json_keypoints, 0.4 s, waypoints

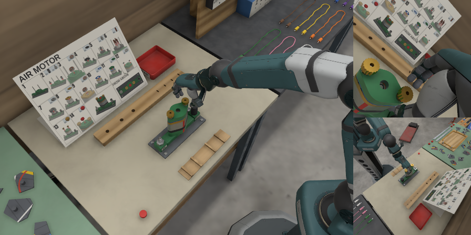R 463 -399 167, 2 -2 -100, 69 -72 3, 44, tips 14 17 124, 20 78 125, 4 75 125. Base. Camera 514 238 964, -2 -58 -82, -100 3 0
{"arm": {"points": [460.5, -395.9, 286.8, 440.5, -375.6, 165.9, 484.9, -421.7, 167.8], "thumb": [14.2, 17.4, 123.9], "index": [20.4, 77.9, 124.7], "middle": [4.1, 74.9, 125.0]}, "base": [0.0, 0.0, 0.000]}

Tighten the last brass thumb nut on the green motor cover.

{"arm": {"points": [475.0, -366.1, 280.4, 436.1, -383.6, 164.2, 491.3, -409.9, 165.8], "thumb": [15.3, 18.9, 124.8], "index": [21.2, 75.1, 125.0], "middle": [4.1, 75.4, 125.1]}, "base": [0.0, 0.0, -0.001]}
